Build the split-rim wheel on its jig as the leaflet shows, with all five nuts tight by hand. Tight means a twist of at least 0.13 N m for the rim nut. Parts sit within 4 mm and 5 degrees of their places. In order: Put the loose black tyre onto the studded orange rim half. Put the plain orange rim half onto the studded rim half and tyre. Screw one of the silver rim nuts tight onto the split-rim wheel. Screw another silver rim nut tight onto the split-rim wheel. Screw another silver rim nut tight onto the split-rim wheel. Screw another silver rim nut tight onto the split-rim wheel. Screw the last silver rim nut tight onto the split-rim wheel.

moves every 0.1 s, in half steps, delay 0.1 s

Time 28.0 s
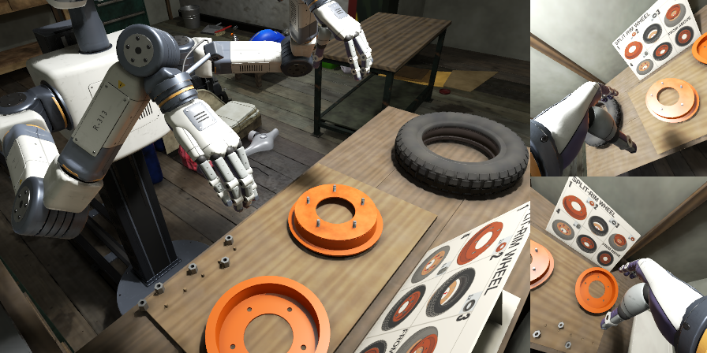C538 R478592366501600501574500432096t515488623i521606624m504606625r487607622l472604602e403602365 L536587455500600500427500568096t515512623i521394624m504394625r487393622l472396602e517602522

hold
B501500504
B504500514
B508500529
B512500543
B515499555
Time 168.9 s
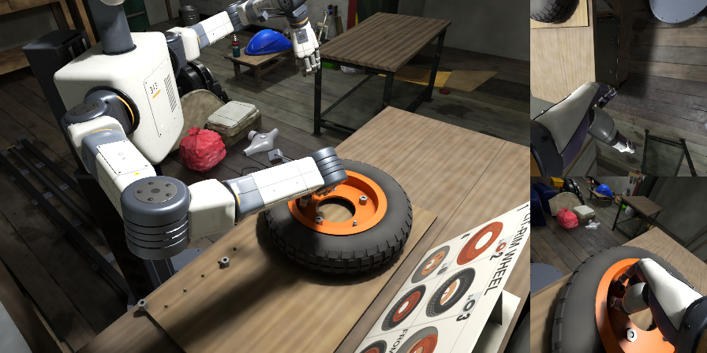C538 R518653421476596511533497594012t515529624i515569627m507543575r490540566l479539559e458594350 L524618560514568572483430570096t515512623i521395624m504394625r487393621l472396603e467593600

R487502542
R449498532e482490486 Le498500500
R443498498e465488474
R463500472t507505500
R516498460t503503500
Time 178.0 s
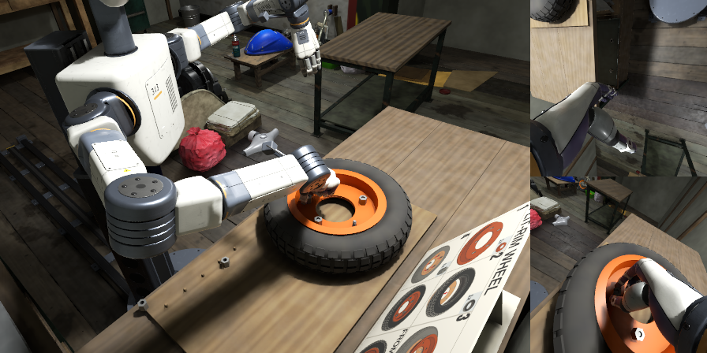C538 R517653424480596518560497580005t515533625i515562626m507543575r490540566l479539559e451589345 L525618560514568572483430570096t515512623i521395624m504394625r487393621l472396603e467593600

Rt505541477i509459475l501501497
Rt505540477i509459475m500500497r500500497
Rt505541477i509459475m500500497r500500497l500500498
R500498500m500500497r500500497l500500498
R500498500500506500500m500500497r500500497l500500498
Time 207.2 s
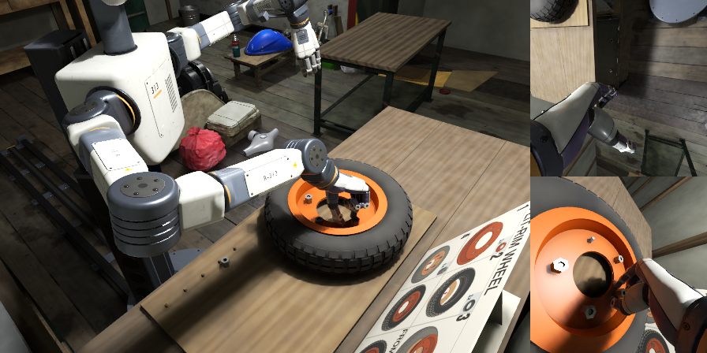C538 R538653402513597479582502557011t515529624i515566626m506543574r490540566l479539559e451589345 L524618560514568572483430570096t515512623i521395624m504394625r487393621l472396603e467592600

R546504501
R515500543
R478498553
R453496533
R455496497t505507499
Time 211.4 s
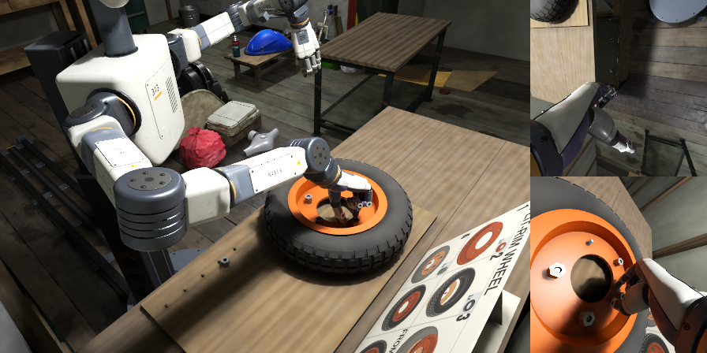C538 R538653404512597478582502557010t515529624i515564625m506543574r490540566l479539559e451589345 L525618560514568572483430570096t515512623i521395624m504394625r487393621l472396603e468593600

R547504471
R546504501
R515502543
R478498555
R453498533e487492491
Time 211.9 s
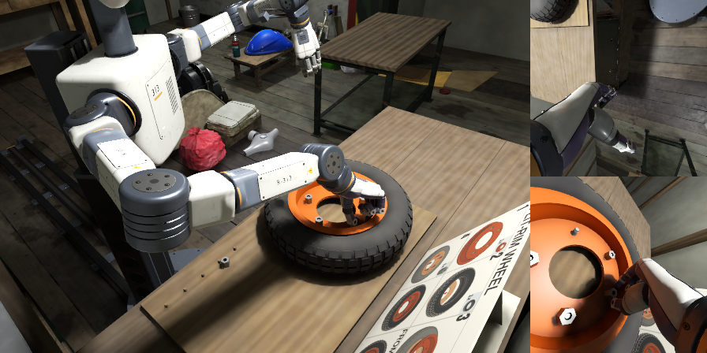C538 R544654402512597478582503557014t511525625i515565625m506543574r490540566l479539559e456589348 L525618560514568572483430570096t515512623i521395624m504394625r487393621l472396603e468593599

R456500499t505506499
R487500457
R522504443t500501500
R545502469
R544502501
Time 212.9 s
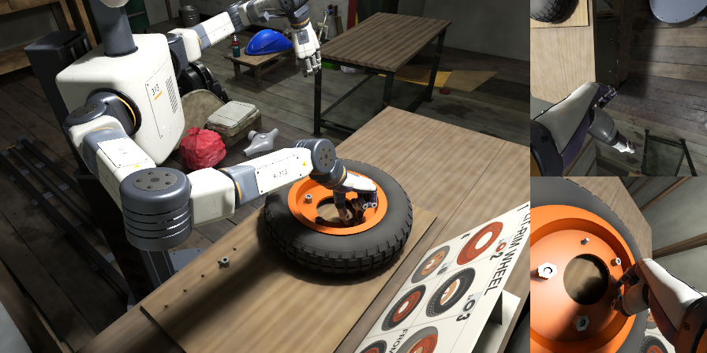C538 R541654406512597478582503557012t514527625i515564625m506543574r490540566l479539559e455589348 L525618560514568572483430570096t515512623i521395624m504394625r487393621l472396603e468593600

R520504445t500501500
R545502469
R546504499
R515502543
R478500557
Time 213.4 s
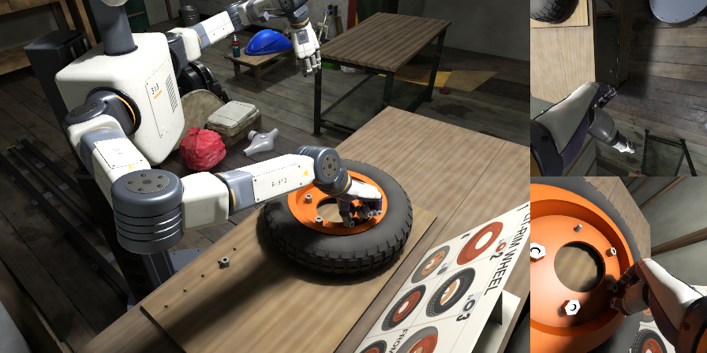C538 R545654400512597478582502557010t515529624i515564625m506543574r490540566l479539559e455589348 L525618560514568572483430570096t515512623i521395624m504394625r487393621l472396603e467593600

R453500533
R453498497
R485500457e469498479
R520500445e489494493
R547500471
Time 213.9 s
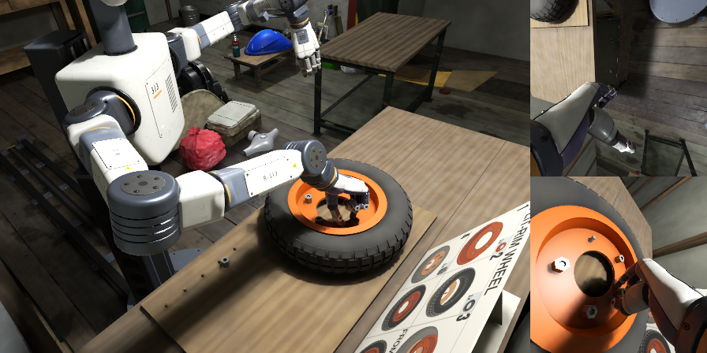C538 R538654403512597478582502557010t515529624i515564625m506543574r490540566l479539559e451589345 L525618560514568572483430570096t515512623i521395624m504394625r487393621l472396603e467593600

R548504499
R517502540
R480500553
R453498533
R454498499t504505499
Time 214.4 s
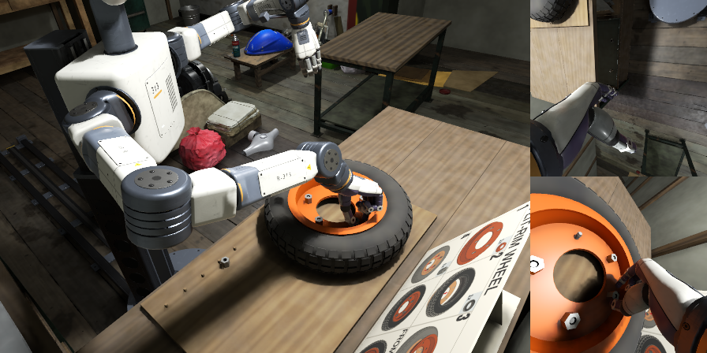C538 R543654404512597478582503557014t511525625i515564625m506543574r490540566l479539559e456588348 L525618560514568572483430570096t515512623i521395624m504394625r487393621l472396603e467592600

R487500459t502502500
R522502443e485494492
R532502466e507494505
R525502491498498500500
R508498517500484500500
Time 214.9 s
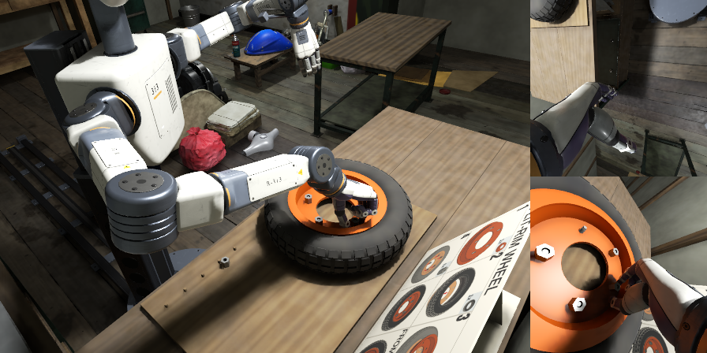C538 R542654398512597478582502557011t515529625i515567626m506543574r490540566l479539559e452588346 L525618560514568572483430570096t515512623i521395624m504394625r487393621l472396603e467593600

R496498517500468500500
R491498511500460500500
R494500505500460500500
R498500500500474500500
R500500500502488500500
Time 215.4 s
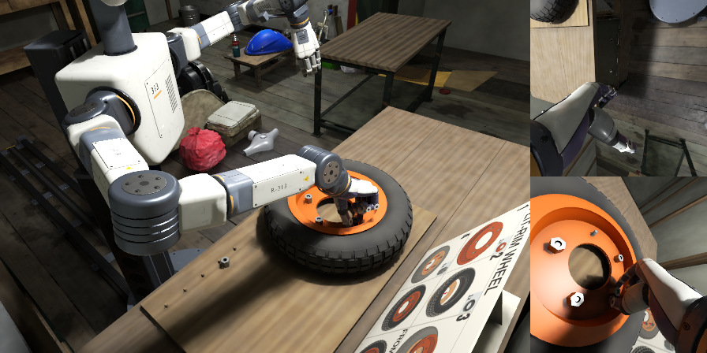C538 R541654401518597482564503577010t516529625i515564625m506543574r490540566l479539559e452590346 L525618560514568572483430570096t515512623i521395624m504394625r487393621l472396603e467593600

hold
hold
hold
hold
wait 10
R500500500500506500500t500498500i500502500
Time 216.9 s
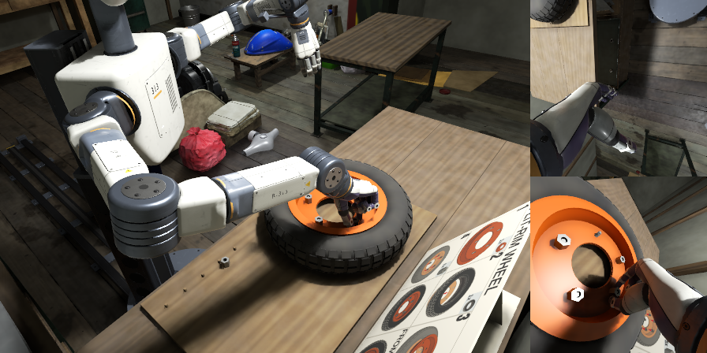C538 R542654402518597483562502578010t516529625i515564625m506543574r490540566l479539559e452590346 L525618560514568572483430570096t515512623i521395624m504394625r487393621l472396603e467593600

R500500502500514500500
R500500502500520500500
R500500502500522500500
R500500500500520500500
R500500500500516500500e504490504
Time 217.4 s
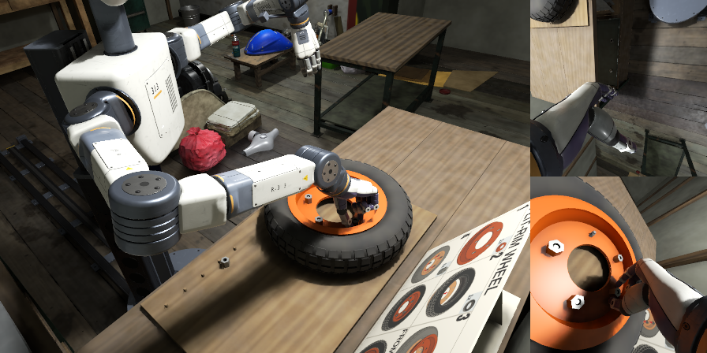C538 R542654402515597481573502568012t515527625i515566625m506543574r490540566l479539559e452589346 L525618560514568572483430570096t515512623i521395624m504394625r487393621l472396603e467593600

R500500498498510500500
hold
R500500500
hold
hold
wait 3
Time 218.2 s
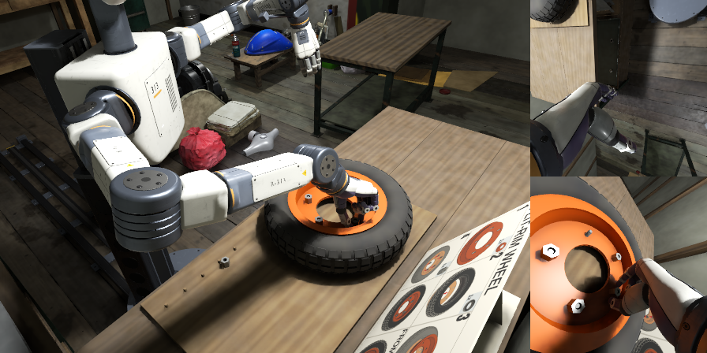C538 R542654401514597479576503565012t515527625i515566625m506543574r490540566l479539559e453587346 L525618560514568572483430570096t515512623i521395624m504394625r487393621l472396603e467592600

Rt500502500
Rt500506500i500496500
hold
Rt499505500i500496500
Ri500496500
Rt500500499i501496500
Rt501511496i501491497
Rt503527489i504476489m500500497r500500497l500500498
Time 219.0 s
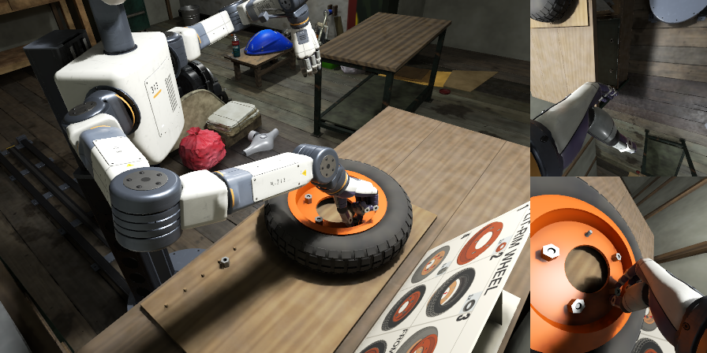C538 R542654402514597479576503565005t515532625i515562626m506543574r490540566l479539559e453587346 L525618560514568572483430570096t515512623i521395624m504394625r487393621l472396603e467592600

Rt505540479i507464479l501500497
R498500502t506542477i506462477m500500497r500500497
Rt509541477i502464478m500500497r500500497l501501497
R500498500500510500500t512541477m500500497
R502498500500524500500m500500497r499500497l500500498
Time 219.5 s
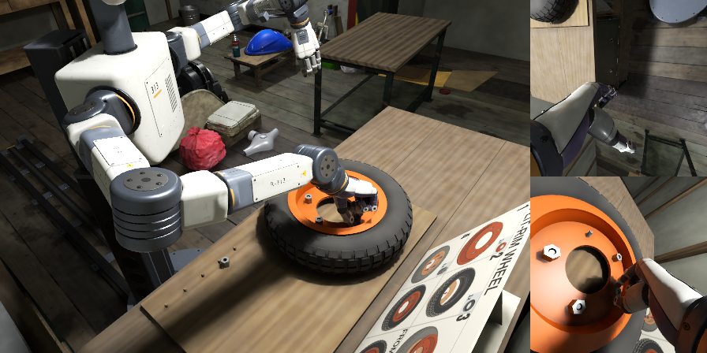C538 R541654402514597480576502565001t510535624i517559624m506544569r491540561l479540556e453588346 L525618560514568572483430570096t515512623i521395624m504394625r487393621l472396603e467592600

R502498500500536500500m500500497r499500497l500500498
R502498500500540500500
R502498500500540500500t513541477m500500497r500501498l500501498
R502498500498540500500e520494516
R502498500498540500500
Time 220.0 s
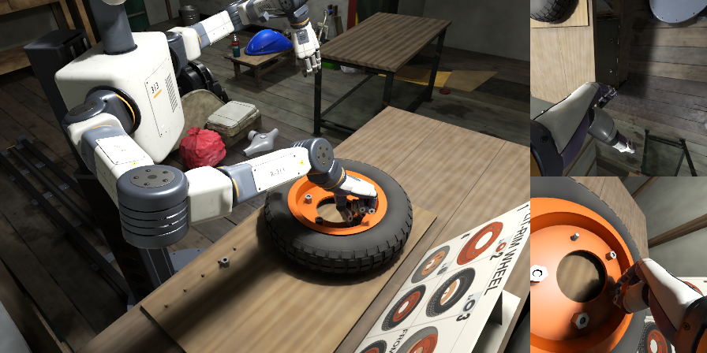C538 R542654402508597477591502542002t511535624i517559624m507544566r490540558l479540553e455588348 L525618560514568572483430570096t515512623i521395624m504394625r487393621l472396603e467592600

R502498500498540500500i507465479m500501498r500501499l500501499
R502500500500540500500
R502500500500540500500t513542476m500501499r500501499l500501499
R502500500500540500500
R502500500498540500500e527492525
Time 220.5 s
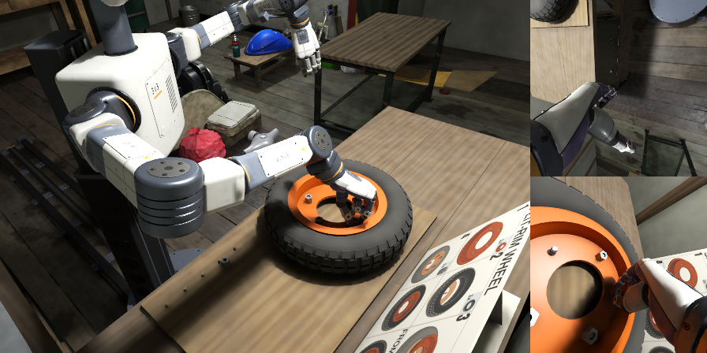C538 R542654401499597476600502506002t511534624i517559624m507545563r490542556l478542551e462588353 L525618560514568572483430570096t515512623i521395624m504394625r487393621l472396603e467593600

R502498500498542500500t515542476r500501499
R502498498498542500500
R502498498500532500500
hold
Rt518542475i507466480
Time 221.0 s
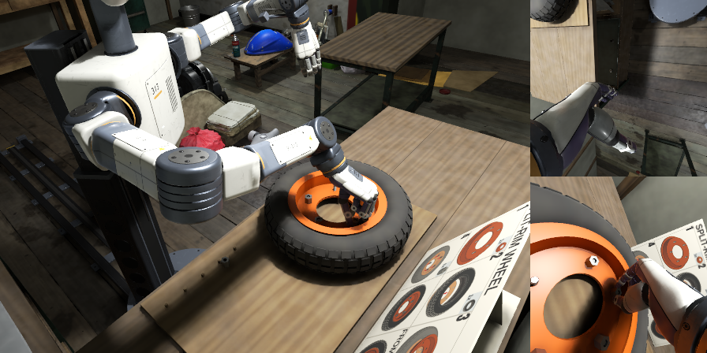C538 R543654401493597476597502477002t509534624i517558624m507545563r490543556l478542551e466587358 L525618560514568572483430570096t515512623i521395624m504394625r487393621l472396603e467593600

hold
hold
Rt519543475i507467481
hold
hold
hold
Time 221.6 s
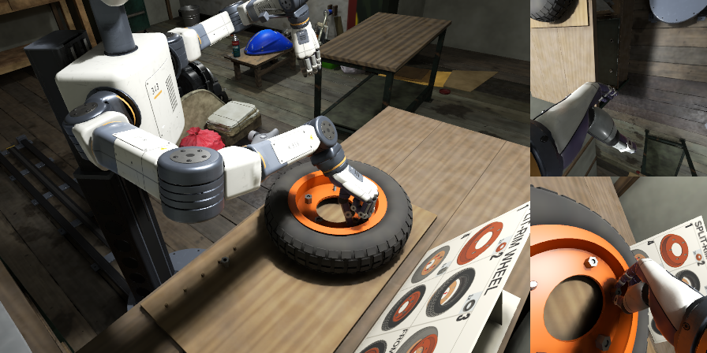C538 R542654401492597477597502476002t510534624i517558624m507545563r490543556l478542551e467587358 L525618560514568572483430570096t515512623i521395624m504394625r487393621l472396603e467593600

Rt520543474
hold
hold
hold
R498498500500494500500t514530487i504477490
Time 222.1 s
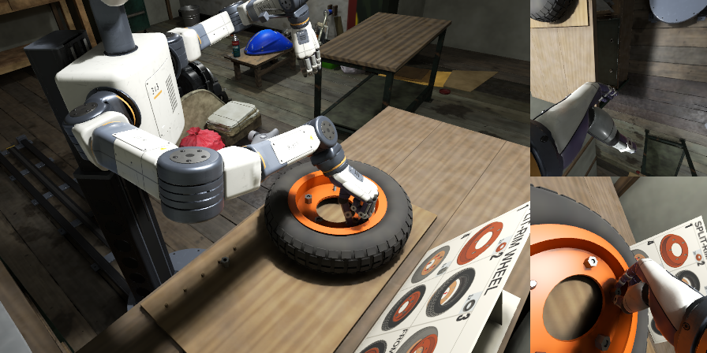C538 R542654401492597477597502476002t511534624i517558624m507545563r490543556l478542551e467587358 L525618560514568572483430570096t515512623i521395624m504394625r487393621l472396603e467593600

R498498500500484500500t504508498i501494498
R498496500500478500500t500499500i501501500
R498496500500478500500t500497500i501503500
R498492500500480500500t501493500i500505500m500500501r500500501l500500501
R498490500500480500500t503493500i499507501m500499505r500500503l501498503
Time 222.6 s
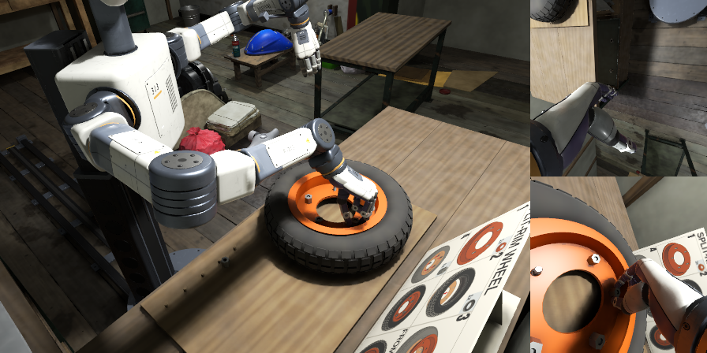C538 R542653401496597476600502490007t511531624i517562624m507545563r490543556l478542551e464587356 L525618560514568572483430570096t515512623i521395624m504394625r487393621l472396603e467593600

R498482502500482500500t503496500i498506501m500500506r500497505l501497504
R498474502500486500500t503500500i499501500m500500506r500498506l500499504e489482493
R496460502500492500500i499499500m500500503r500499503l500500503
R488448503m500500502r500500502l500500503
R470438497502492502500m500500502r500500502
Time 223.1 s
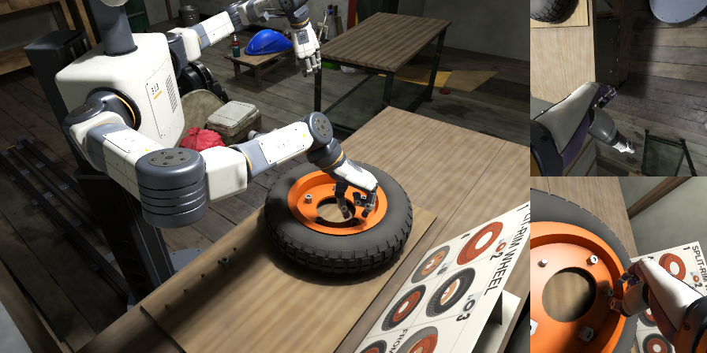C538 R542647402499597475600502502014t514527624i515567625m507544570r490540562l478540556e461584354 L525618560514568572483430570096t515512623i521395624m504394625r487393621l472396603e467593600

R446434488504486504500l500500502
R417452477506474503500m499500502r500500502
R396476474511464505500m499500502r500500502e392504434
R388494472513458505500m500500502l501499501e378516435
R384500473513456507500
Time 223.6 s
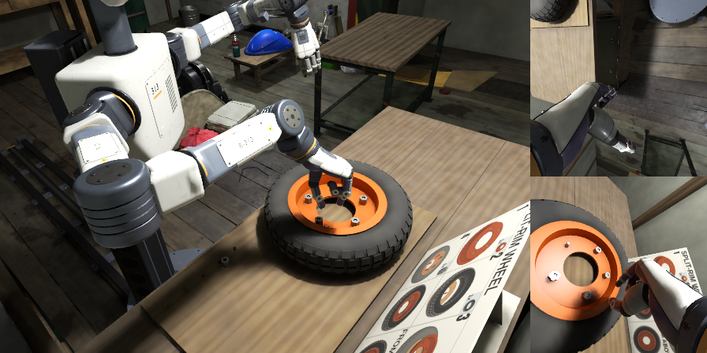C538 R522636397501598481597504525013t515527624i515567625m506544573r490540565l478540559e439582340 L525618560514568572483430570096t515512623i521395624m504394625r487393621l472396603e467593600

R384502475513456507500m500500501
R384502475513456507500
R384502475513456507500
R382500475511454507500
R384502475511454507500
